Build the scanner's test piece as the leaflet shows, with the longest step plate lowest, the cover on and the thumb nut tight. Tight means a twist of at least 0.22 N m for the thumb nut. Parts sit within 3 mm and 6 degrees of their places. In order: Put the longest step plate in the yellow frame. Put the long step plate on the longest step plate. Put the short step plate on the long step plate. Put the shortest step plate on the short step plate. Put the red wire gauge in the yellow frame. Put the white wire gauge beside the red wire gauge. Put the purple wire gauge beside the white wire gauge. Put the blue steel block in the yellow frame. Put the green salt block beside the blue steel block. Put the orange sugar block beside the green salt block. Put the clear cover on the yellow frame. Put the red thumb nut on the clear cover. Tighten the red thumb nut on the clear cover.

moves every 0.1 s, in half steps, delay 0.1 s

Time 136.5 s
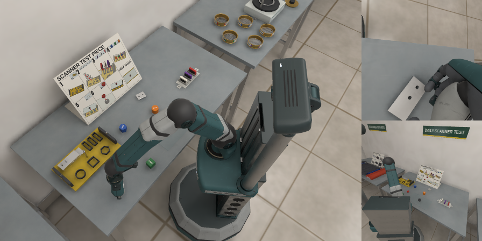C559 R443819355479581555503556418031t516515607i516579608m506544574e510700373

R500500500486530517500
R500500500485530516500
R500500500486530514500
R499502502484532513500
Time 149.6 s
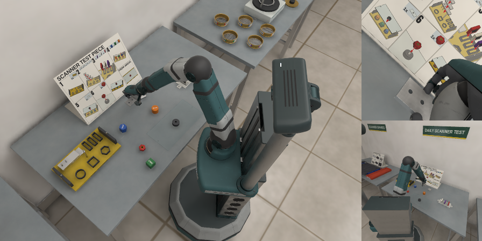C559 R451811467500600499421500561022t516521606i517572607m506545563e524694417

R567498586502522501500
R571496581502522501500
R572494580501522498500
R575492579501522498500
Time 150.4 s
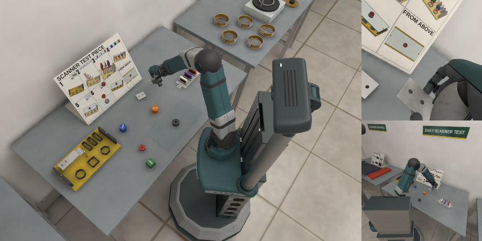C559 R480810500500600500445500583022t516521606i517572607m506545563e534694427

R589498562500522500500
R591498559501522498500
R595496554501522498500
R598496551501522498500
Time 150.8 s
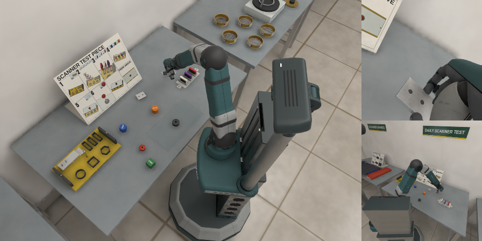C559 R498809513499600499460500592022t516521606i517572607m506545563e539695431

R598496547501522498500
R598498544500522500500
R596498537500520500500
R594496530501520498500
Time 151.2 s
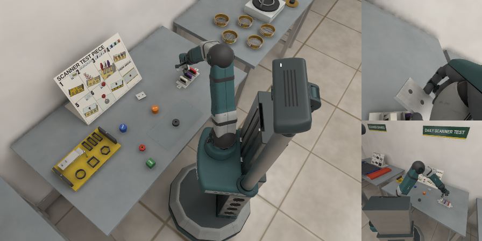C559 R518809523499600499476500597022t516521606i517572607m506545563e546696435

R591496525501518498500
R583496522501516498500
R576496518500516500500
R571496514500514500500
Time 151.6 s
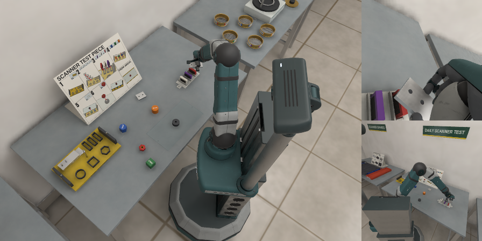C559 R537808529499600500489500599022t516521606i517572607m506545563e552696436

R565498512501512498500
R558498508501510498500
R549498506500510500500
R542498506500508500500
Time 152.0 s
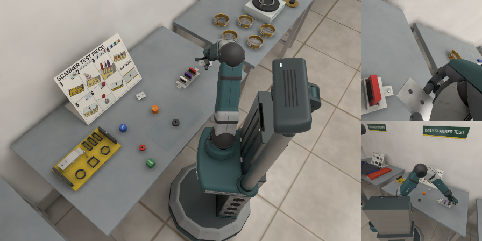C559 R550808532499600500498500600022t516521606i517572607m506545563e556696437

R534500502500506500500
R528500500500504500500
R521500499500504500500
R518500500
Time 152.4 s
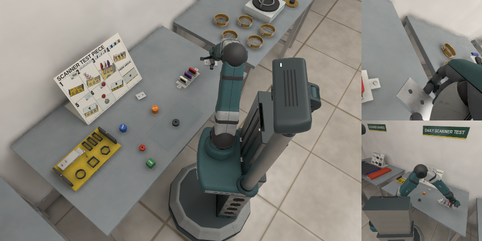C559 R557808532499600500503500600022t516521606i517572607m506545563e558696437

R513500500
R506500499500500500500
hold
hold
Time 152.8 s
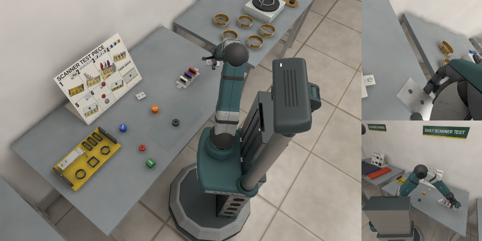C559 R560808532500600500505500600022t516521606i517572607m506545563e559696438

B496500500
B485500500
B469500500
B456500501
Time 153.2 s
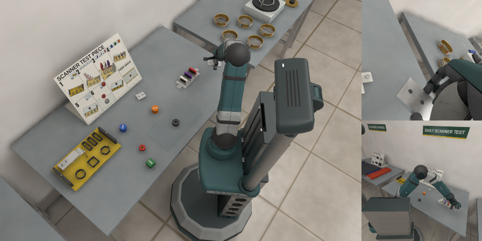C559 R564808532500600500505500600022t516521606i517572607m506545563e562696437

B448500501
B446500501
B450500501
B461500501
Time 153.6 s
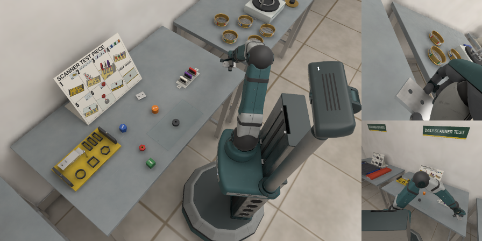C559 R586808530500600500505500600022t516521606i517572607m506545563e583696436

B475500500
B490500501
B499500506
B501500515
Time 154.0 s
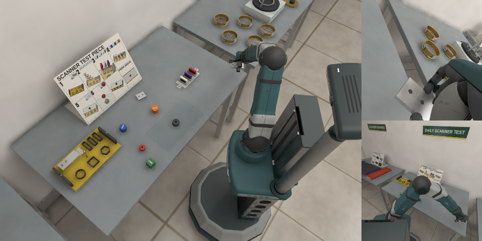C559 R594808530499600500504500600022t516521606i517572607m506545563e594696435

B500500526
R502498501 B500500536
B500500544
R497500500 B500500552
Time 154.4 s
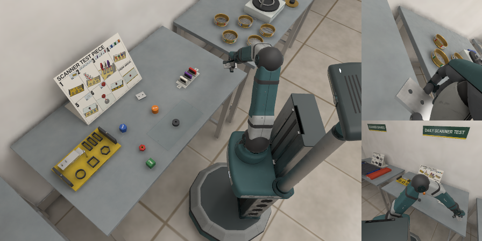C559 R582808528499600500496500600022t516521606i517572607m506545563e591696434

R500500497 B500500560
B501500567
B501500572
B500500576
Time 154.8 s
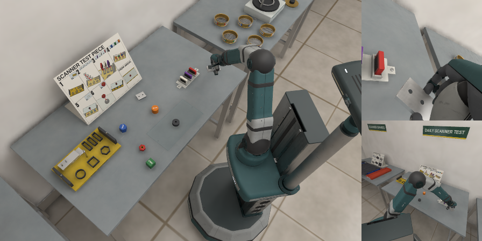C559 R556808521499600500477500597022t516521606i517572607m506545563e583696430

R500500500 B499500579
B500500581
B500500582
B500500581
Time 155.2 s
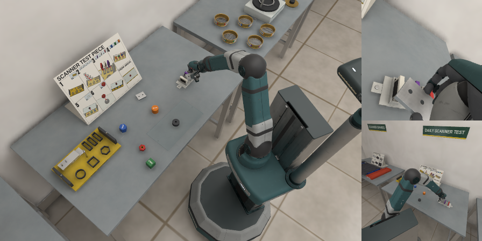C559 R526808505499600500455500589022t516521606i517572607m506545563e574696423

R500498500 B500500580
Rt501504499i500496500 B500500577
B500500573
B500500567
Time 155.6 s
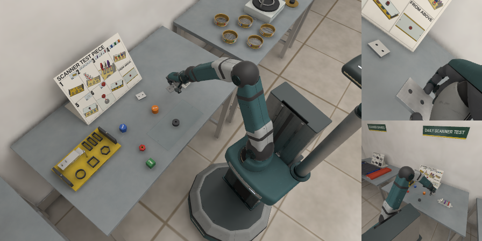C559 R501808483500600500435500576022t517521606i517572608m506545563e566696414

B500500560
B500500553
R500500500 B500500545
B500500537
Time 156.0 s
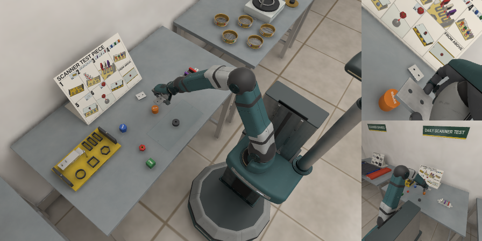C559 R486808463500600500423500564022t517521606i517572608m506545563e562696407

B500500527
R500500500 B500500517
R502500501 B500500507
B504500501
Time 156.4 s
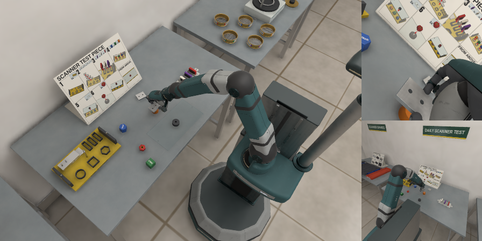C559 R481808454500600500419500558022t517521606i517572608m506545563e561696403

B511500500
R498498499 B520500500
B529500500
B537500499
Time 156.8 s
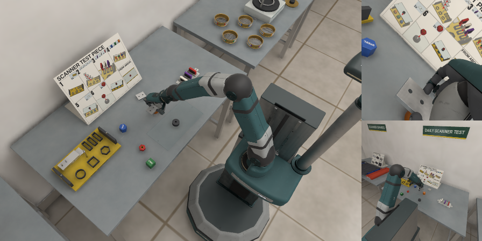C559 R478808449500600500419500558022t517521606i517572608m506545563e558696399

B545500500
B551500500
B557500500
B561500500
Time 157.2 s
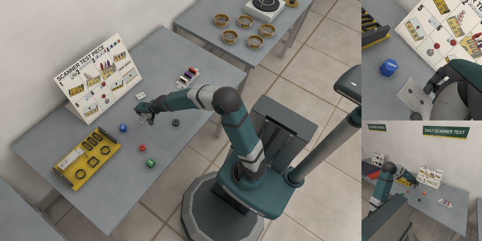C559 R466808433500600500419500558022t517521606i517572608m506545563e547696384

B566500500
B569500500
B570500500
R500500500 B571500501
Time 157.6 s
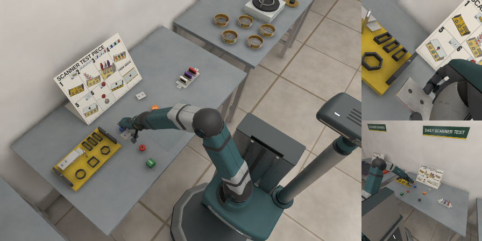C559 R448808410500600500419500558022t517521606i517572608m506545563e530696362

B570500501
B568500501
B565500500
B562500500
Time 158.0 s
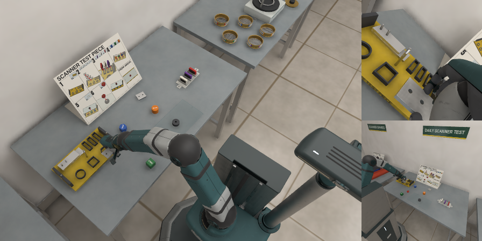C559 R430808386500600500418500558022t517521606i517572608m506545563e512696338

B557500500
B551500500
B544500500
B536500500
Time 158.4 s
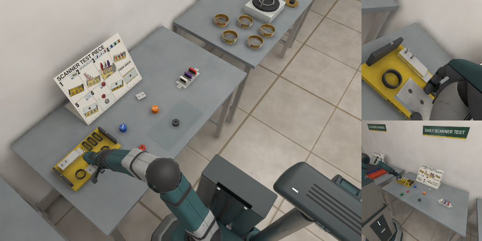C559 R416808367500600500418500558022t517521606i517572608m506545563e497696318

B528500500
B520500500
B511500500
hold
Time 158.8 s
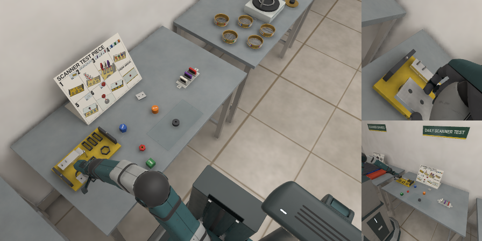C559 R409808358500600500418500558022t517521606i517572608m506545563e489696308

hold
hold
hold
hold
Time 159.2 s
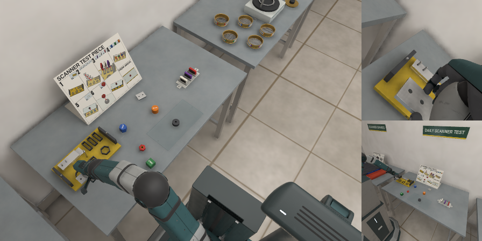C559 R409808358500600500418500558022t517521606i517572608m506545563e489696307

hold
R497500503
R493500505
R488502508
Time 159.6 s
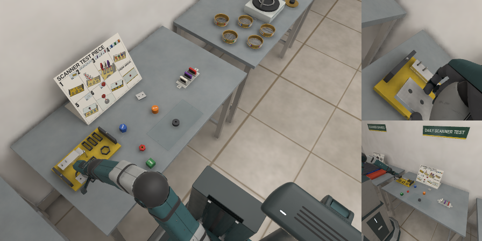C559 R409808359500600500418500558022t517521606i517572608m506545563e489697307

R484502510
R479502516t500503499i501496498
R474504520
R470508524
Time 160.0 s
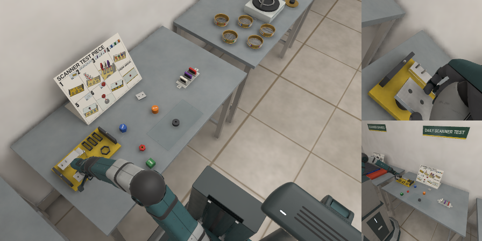C559 R405808362500600500419500558022t517521606i517572608m506545563e486698309

R464510528502500501500
R459512531
R455514533
R454516534
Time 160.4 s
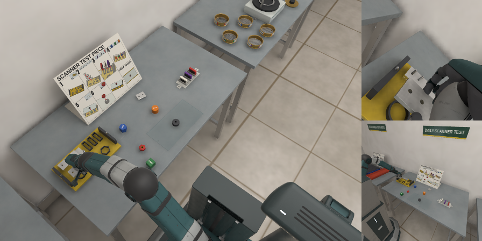C559 R397811368500600500418500558022t517521606i517572608m506545563e481704313

R454516537
R455516536
R454516534500502503500
R456516531
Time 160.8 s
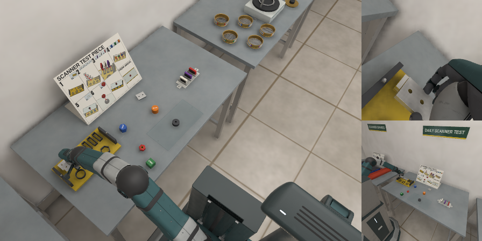C559 R387815375500600500419500558022t517521606i517572608m506545563e474713318

R463516529502500501500
R472512521
R480510515
R489508507
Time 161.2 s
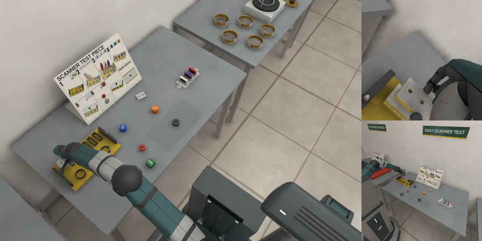C559 R379818381499600500419499558022t517521606i517572608m506545563e468721322

R496508502
hold
R501502498502500501500
hold
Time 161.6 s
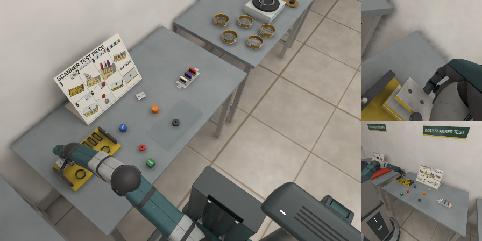C559 R378819382499600501419499558022t517521606i517572608m506545563e467724323

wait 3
R498500499
hold
R498504499
hold
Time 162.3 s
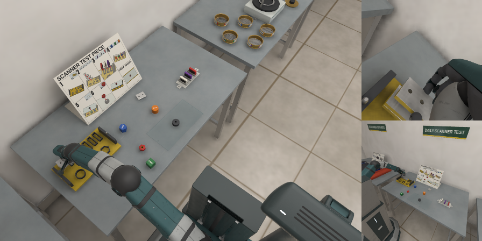C559 R378819381498600501419498558022t517521606i517572608m506545563e467724323

R500504500
hold
R500502500
R500504500
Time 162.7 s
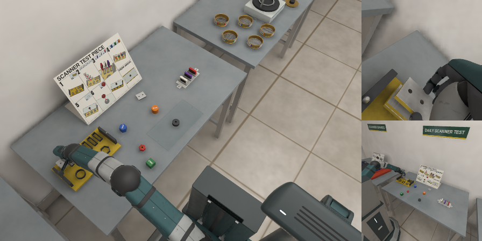C559 R378820381498600501419498558022t517521606i517572608m506545563e467724323

hold
R500504500
R500504500
R500506500
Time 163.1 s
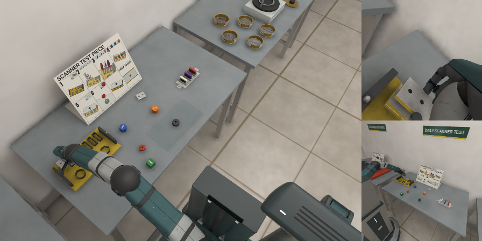C559 R378821382498600501419498558022t517521606i517572608m506545563e467724323

R500506500
R500508500
R498508499
R500508497
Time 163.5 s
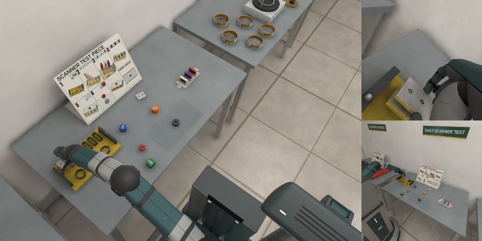C559 R378823382498600501419498558022t517521606i517572608m506545563e466725323

R501508498
hold
R500504500
R500504500
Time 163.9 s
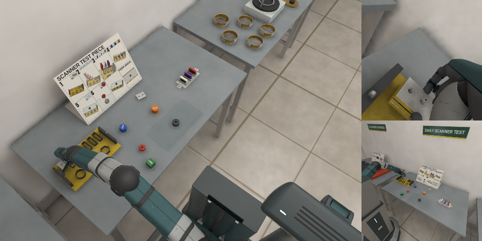C559 R378824381498600501419498558022t517521606i517572607m506545563e466726324

hold
R500502500
hold
hold
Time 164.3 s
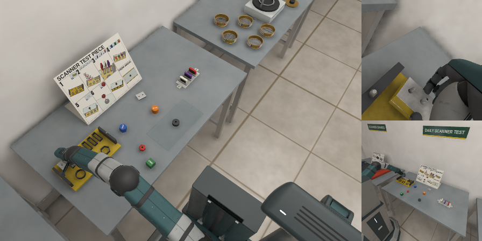C559 R378825381498600501419498558022t517521606i517572607m506545563e466727324

R499502502
hold
R500502500
R500500500
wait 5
Rt499502500i500497499
R501500498t500501500i500499500
Rt500498500i500502500
Rt499496500i500504500
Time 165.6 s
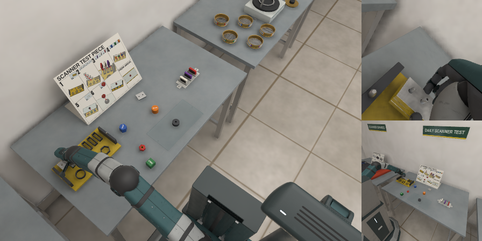C559 R378825381498600501419498558022t517521606i517572607m506545563e466727324

Rt498494501i499506500m500499502
Rt499495501i499505500m500499506
Rt500498500
Ri500501500m500500506
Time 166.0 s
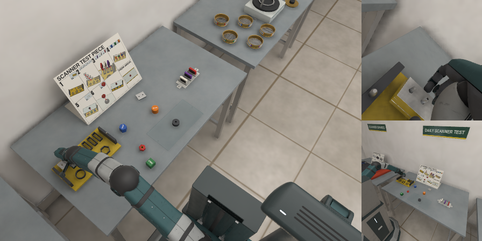C559 R378825381498600501419498558030t515516607i516578608m506544566e466727324

Rm500500505
Rm500500504
R500498500m500500503
hold
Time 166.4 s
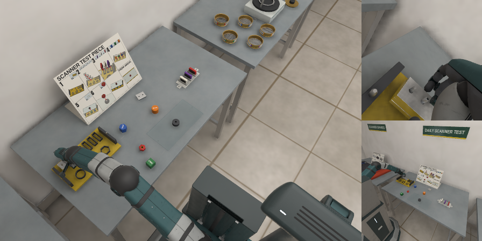C559 R378825381498600501419498558030t516516607i516579608m506544573e466727324

R500494500
R500488500
R500476500
R498460499498500499500
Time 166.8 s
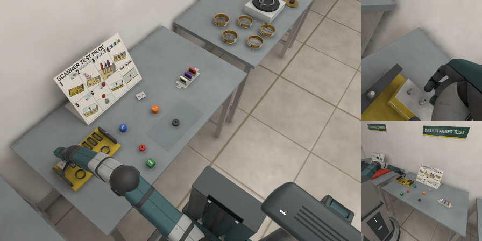C559 R378824381498600501419498558030t516516607i516579608m506544574e466726324

R498444499
R498428499
R505432512500502500500
R520456539498506499500
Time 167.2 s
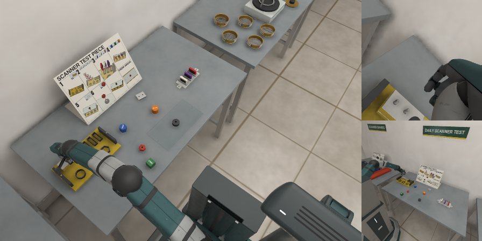C559 R378811381499600500419499558030t516516607i516579608m506544574e468721322

R532480562498510499500
R542494575498512499500
R548498578500514500500
R551502580500514500500
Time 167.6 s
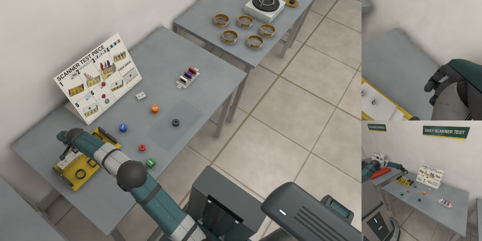C559 R385807395500600500424500565030t516516607i516579608m506544574e472720325

R553504580500514500500
R558500581500514500500
R561498581500516500500
R563498580500516500500
